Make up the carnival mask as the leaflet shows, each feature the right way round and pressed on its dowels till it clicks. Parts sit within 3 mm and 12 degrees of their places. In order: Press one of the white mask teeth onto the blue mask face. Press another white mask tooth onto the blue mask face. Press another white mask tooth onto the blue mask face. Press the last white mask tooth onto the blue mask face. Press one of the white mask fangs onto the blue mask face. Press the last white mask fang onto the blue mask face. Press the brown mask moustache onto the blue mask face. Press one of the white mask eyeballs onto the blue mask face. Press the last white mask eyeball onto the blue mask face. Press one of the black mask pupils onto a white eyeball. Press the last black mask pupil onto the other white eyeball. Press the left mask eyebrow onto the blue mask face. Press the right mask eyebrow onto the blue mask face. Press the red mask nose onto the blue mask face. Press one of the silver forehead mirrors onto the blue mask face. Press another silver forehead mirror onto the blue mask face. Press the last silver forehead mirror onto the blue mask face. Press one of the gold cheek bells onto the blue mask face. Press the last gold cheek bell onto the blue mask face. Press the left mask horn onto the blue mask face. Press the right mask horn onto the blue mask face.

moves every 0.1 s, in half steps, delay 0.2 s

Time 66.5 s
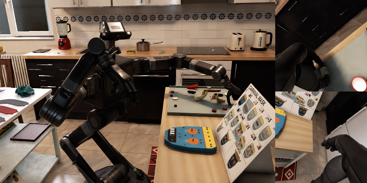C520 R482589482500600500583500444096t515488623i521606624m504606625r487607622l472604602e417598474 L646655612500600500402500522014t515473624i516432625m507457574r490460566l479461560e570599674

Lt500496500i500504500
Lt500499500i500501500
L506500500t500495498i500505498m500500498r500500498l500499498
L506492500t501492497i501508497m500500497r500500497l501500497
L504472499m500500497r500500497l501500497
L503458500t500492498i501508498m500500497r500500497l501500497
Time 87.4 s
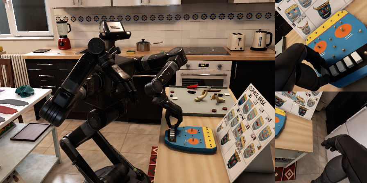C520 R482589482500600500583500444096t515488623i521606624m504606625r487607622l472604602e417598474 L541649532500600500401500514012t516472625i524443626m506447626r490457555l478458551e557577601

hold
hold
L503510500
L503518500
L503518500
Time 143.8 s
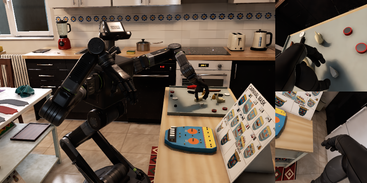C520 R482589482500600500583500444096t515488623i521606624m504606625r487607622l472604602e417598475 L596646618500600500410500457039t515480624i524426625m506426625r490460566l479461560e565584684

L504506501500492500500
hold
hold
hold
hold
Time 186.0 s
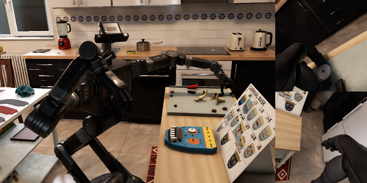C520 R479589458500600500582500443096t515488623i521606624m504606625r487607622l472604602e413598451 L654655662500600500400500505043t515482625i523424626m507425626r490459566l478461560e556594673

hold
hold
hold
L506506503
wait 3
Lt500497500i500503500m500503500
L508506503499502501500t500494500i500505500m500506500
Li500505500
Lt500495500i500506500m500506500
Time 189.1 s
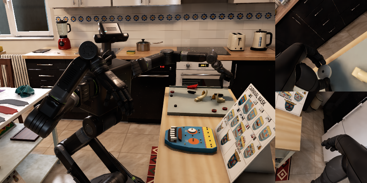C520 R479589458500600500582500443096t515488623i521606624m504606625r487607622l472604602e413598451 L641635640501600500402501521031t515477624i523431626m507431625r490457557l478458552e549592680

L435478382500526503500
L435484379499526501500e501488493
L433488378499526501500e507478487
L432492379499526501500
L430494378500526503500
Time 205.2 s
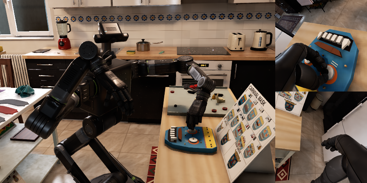C520 R479589458500600500582500443096t515488623i521606624m504606625r487607622l472604602e414598451 L563648527500600500562500578011t515467624i524441625m506442625r490457556l478459551e572593620

hold
hold
L504510501t501490497i499504498l501499500
L504518501t502486495i499506497m500506497
L504518501t502485495
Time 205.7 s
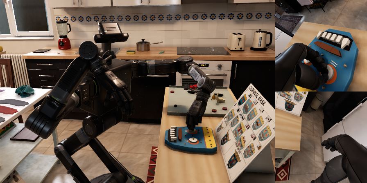C520 R479589458500600500582500443096t515488623i521606624m504606625r487607622l472604602e414598451 L563648527500600500562500578011t515467624i523441625m506442625r490457556l478459551e572593620

hold
L504506499
L503502500
L503498500
L503496500
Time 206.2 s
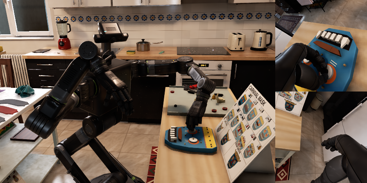C520 R479589458500600500582500443096t515488623i521606624m504606625r487607622l472604602e414598451 L564649527500600500562500578010t515467624i524441624m507442625r490457556l478458551e572593620

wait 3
L503500500t501493498i499503499m500503499
L503502500t500499500i500501500m500501500
Lt500501500i500499500m500499500
Lt500501500i500498500m500498500
L503498500t500502500i500498500m500498500
L503492500t500502500i500497500m500497500
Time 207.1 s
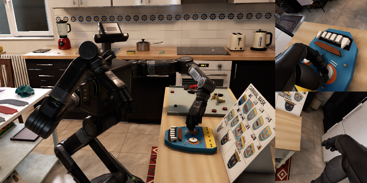C520 R479589458500600500582500443096t515488623i521606624m504606625r487607622l472604602e413598451 L563648527500600500562500578014t515469624i524440625m507440626r490457556l478458551e572593621

L504476499t500503500m500497500e499476493
L503464506i500497500m500495500r500501502l500501501e497466503
L501464535r500500504l501502505
L499476574500498500500t500501500i500498501r500501504l500501503
L499488610r500502506l500501505
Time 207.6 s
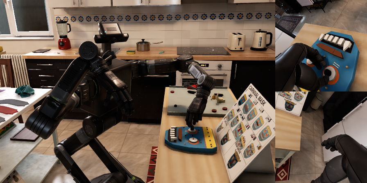C520 R479589458500600500582500443096t515488623i521606624m504606625r487607622l472604602e414598451 L563642531500600500562500578022t515472624i524435625m507434626r490458559l479460554e572589623

L496492630500496503500i500499500l500501504e482494624
L495496640501496501500r500500503e471494633
L493498641501496501500r500500502l501501502e459498633
L493502639501496501500r500500502e448508632
L493506639501496501500e438516625
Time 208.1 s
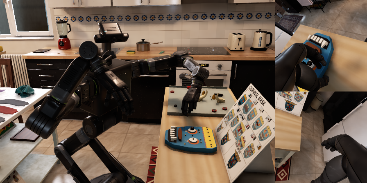C520 R479589458500600500582500443096t515488623i521606624m504606625r487607622l472604602e414598451 L562640558500600499560500580023t515472624i524434625m507434626r490459564l478461559e567589652

L493510639501496501500e428522621
L495512634501496501500e420524612
L496516630501496501500
L498516617501496501500
L498520606
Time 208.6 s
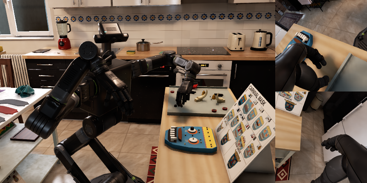C520 R479589458500600500582500443096t515488623i521606624m504606625r487607622l472604602e414598451 L559641591500600499557501582023t515472624i524434625m507434626r490459566l479461559e549595680

L498522589501498501500
L498522572
L501522555501498501500
L501518538
L504516524
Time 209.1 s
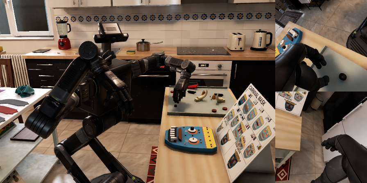C520 R479589458500600500582500443096t515488623i521606624m504606625r487607622l472604602e414598451 L558646611500600499555501584023t515472624i524434625m507434626r490459566l479461559e534600693

L503510511
hold
L504502501
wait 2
L497514506
L490528510
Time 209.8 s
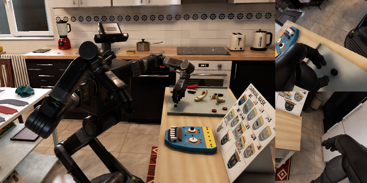C520 R479589458500600500582500443096t515488623i521606624m504606625r487607622l472604602e414598451 L558648614500600500555500584023t515472624i524434625m507434626r490459566l479461559e532600694

L489536511
L491536508501500499500
L497528506
L501520501
L503512500
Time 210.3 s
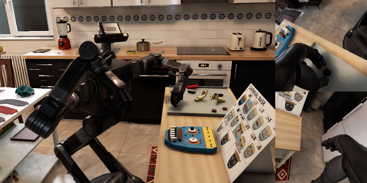C520 R479589458500600500582500443096t515488623i521606624m504606625r487607622l472604602e414598451 L555655616501600500555499584023t515472624i524434625m507434626r490459566l479461559e529600696

hold
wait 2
L503504503499500501500t500496500i500504500m499506499
hold
L503504503499498501500t500496500i500504500m500505500
Lt500496500i500504500m500504500
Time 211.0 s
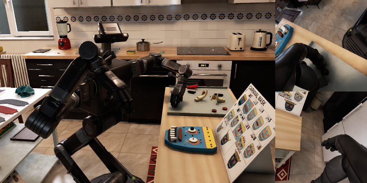C520 R479589458500600500582500443096t515488623i521606624m504606625r487607622l472604602e414598451 L555656616500600500555500584017t515470624i524437625m506438625r490459566l479461559e529600696

L503502500t500496500i500504500m500504500
Lt500501500i500504500m500500499
L503498500i500505500m500499500
L503490500t500495498i499501499m500502499
L503472500t501489497i499501499m500505499r500500497l500499498
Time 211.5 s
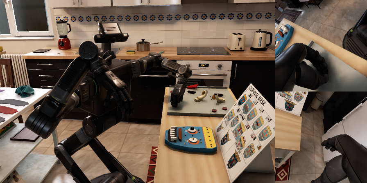C520 R479589458500600500582500443096t515488623i521606624m504606625r487607622l472604602e414598451 L555656616500600500554500584013t515469625i524441626m506440625r490459566l479461559e529600696

L504458501t501492498i499499499m500503499
L504466501i499502499m500503499r500500497l501500497
Li499503499r500500497l501500498
Ll500500498
Lr500499497l500499498
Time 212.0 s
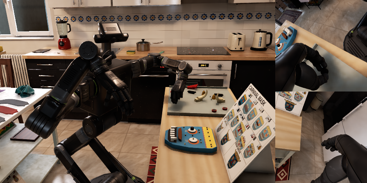C520 R479589458500600500582500443096t515488623i521606624m504606625r487607622l472604602e414598451 L555649616500600500554500584011t516467624i523440625m506441625r490459562l479461556e528600696

hold
L503498489
L505492468
L506484438500502500500
L509480410500504500500t500495499m500504498l500499499
L510480384
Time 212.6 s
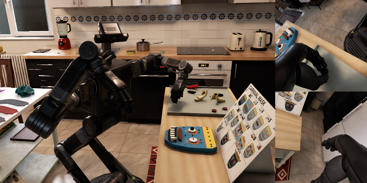C520 R479589458500600500582500443096t515488623i521606624m504606625r487607622l472604602e414598451 L555647611500600500554500584011t516467624i523440625m506441625r490459559l479460554e533600694

L510482370499504501500e600470416
L508484360499504501500t500493499r500499499e598464400
L510486356t500492498i500503499l500500499
L510490356500502500500t500491497m499504498r500499498
L510492356499504499500l500500498
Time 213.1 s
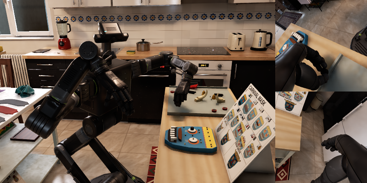C520 R479589458500600500582500443096t515488623i521606624m504606625r487607622l472604602e413598451 L557643583499600500557500582011t515467624i523441625m506441625r490458559l478459553e556593672

L511494354t500492498r499499498e561472362
L511498352497504500500i499504499l500499499e549474356
L511500354e537482355
L511504357499504499500e524488356
L511504363e511490360
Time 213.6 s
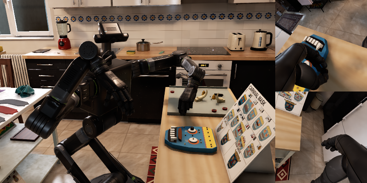C520 R479589458500600500582500443096t515488623i521606624m504606625r487607622l472604602e414598451 L558641549499600500559500580011t515467624i524441625m506441625r490457556l478458551e570589640

L511508371499504499500e501496364
L511510383e493502375
L509514398e488508388
L511514414499502499500e484508407
L509516432e482504422
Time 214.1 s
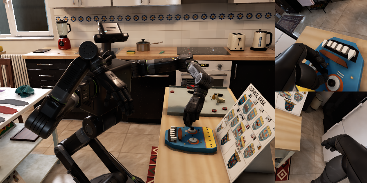C520 R479589458500600500582500443096t515488623i521606624m504606625r487607622l472604602e414598451 L559642516499600500562500579011t515467624i524441625m506441625r489457556l478458551e571590610

L508514451
L506512466
L506510480
L506506492499500501500t499492498
hold
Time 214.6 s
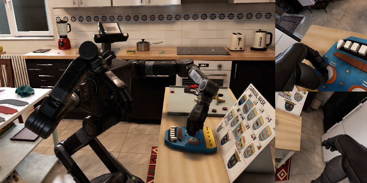C520 R479589458500600500582500443096t515488623i521606624m504606625r487607622l472604602e414598451 L560645505500600500562500578011t515467624i524441625m506441625r489457556l478458551e568592598

hold
hold
L504506501
L504510501
L504512501
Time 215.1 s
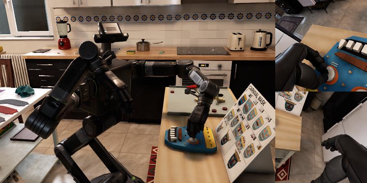C520 R479589458500600500582500443096t515488623i521606624m504606625r487607622l472604602e414598451 L560645504499600499562501578011t514467624i524441625m506441625r489457556l478458551e568593598

L503512500
L503512500
L503512500
hold
hold
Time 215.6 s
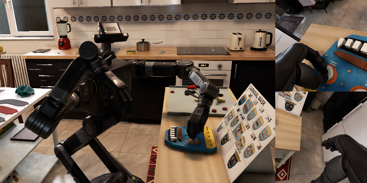C520 R479589458500600500582500443096t515488623i521606624m504606625r487607622l472604602e414598451 L560648504499600499562501578011t514467624i524441625m506441625r489457556l478458551e568594598

hold
L503510500t500490497m500505499
L503518500t501486495i499506498m500507498
Lt501485495
Li499506498m500507497
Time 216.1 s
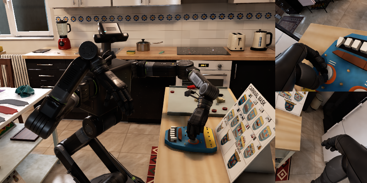C520 R479589458500600500582500443096t515488623i521606624m504606625r487607622l472604602e414598451 L560649504499600499562501578010t514466624i524441625m506441625r489457556l478458551e568595598

L504506499
L503500500
L504498501
L504496501
hold
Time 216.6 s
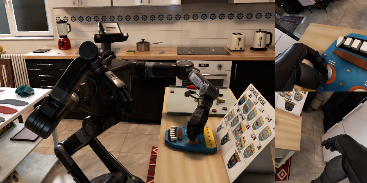C520 R479589458500600500582500443096t515488623i521606624m504606625r487607622l472604602e414598451 L560649504499600500562501578010t514466624i524442625m506441625r489457556l478458551e568595598

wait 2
L503500500t500493498i499503499m500504498
L503502500t500501500i500501500m500501500
Li500499500m500499500
L503500500t500501500i500498500m500498500
L503498500t500502500i500498500m500498500
L503492500t500503500i500497500m500497500
L503476500t500504500i500495500m500495500r500502503l501502502
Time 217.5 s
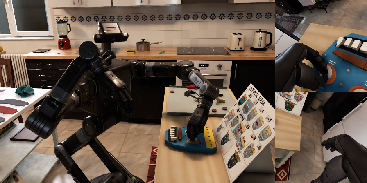C520 R479589458500600500582500443096t515488623i521606624m504606625r487607622l472604602e414598451 L560648504499600499562501578015t514468624i524439625m506439626r489457556l478458551e568595598

L507462504500498500500r500501503l500501503e499466499
L518456527500482500500t501502500r500502506l501502505e507452535
L532462558500462500500l500501504
L544466588500444500500r500500504
L550470605500434500500r500500502l500500502
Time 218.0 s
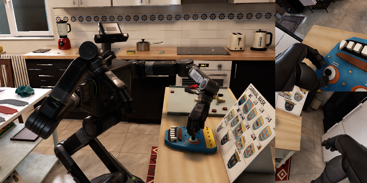C520 R479589458500600500582500443096t515488623i521606624m504606625r487607622l472604602e414598451 L562641507500600500557500582023t515472624i524434625m506434626r490459561l478460555e569588605

L553476611500430500500r500500502e495434626
L553480611501428501500r500500502l501500502e482436621
L554484609500428503500r500500502e474442610
L554488609500428503500e468452602
L556490611501428501500r500501501
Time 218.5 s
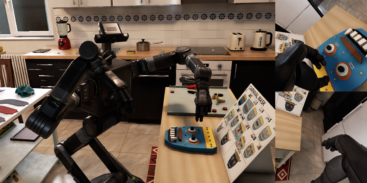C520 R479589458500600500582500443096t515488623i521606624m504606625r487607622l472604602e413598451 L573634532500600500505500600024t515472624i524434625m506434626r490459565l478460559e568576636

L556490611501428501500
L556492611503428500500e468502587
L556496611501428499500
L557496609501426499500
L558500611501426501500e471528565
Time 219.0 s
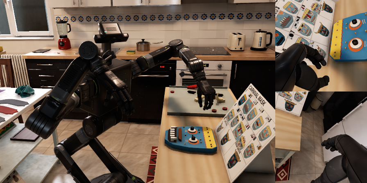C520 R479589458500600500582500443096t515488623i521606624m504606625r487607622l472604602e413598451 L585632558500600499449501586024t515472624i524434625m506434626r490460566l479460559e561575659

L558500611501426501500e473532558
L558502614501426501500
L557502612503426500500
L557504612503426500500
L557506615504426501500
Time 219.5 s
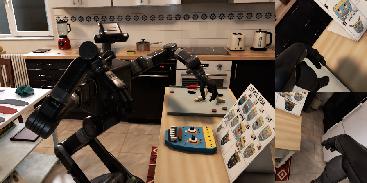C520 R479589458500600500582500443096t515488623i521606624m504606625r487607622l472604602e414598451 L598631584500600498409501542024t515472624i524434625m506434626r490460566l479460559e554583673

L557508615501426501500
L557512612501428501500
L557514612501426501500
L557516612504426501500
L557516612504426501500
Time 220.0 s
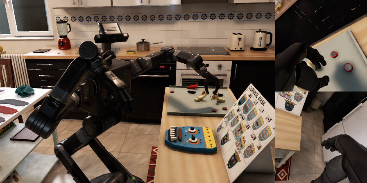C520 R479589458500600500582500443096t515488623i521606624m504606625r487607622l472604602e414598451 L610633611501600499401500484024t515472624i524434625m506434626r490460566l479460559e550588679

L556520611503428503500
L554522609501430501500
L551528604501434501500e506496492
L549530595501438501500e509492489
L543530581501446501500
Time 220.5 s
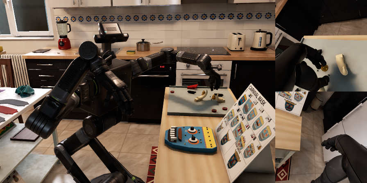C520 R479589458500600500582500443096t515488623i521606624m504606625r487607622l472604602e414598451 L622636637500600499427500432024t515472624i524434625m506434626r490460566l479460559e552589677

L538532572501450501500
L531532560501462499500
L525530548501470499500
L518524533500480500500
L514518520501486501500
